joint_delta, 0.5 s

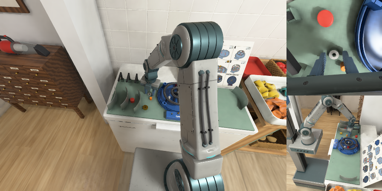R joints -17 34 6 107 -5 40 41, 519 184 33, 0 0 -100, -26 -97 0, 37. Torso joints 505. Base. Camera -1 160 660, 62 8 -78, 13 -99 0

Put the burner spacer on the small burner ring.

R499508499501499491501500 B500500500
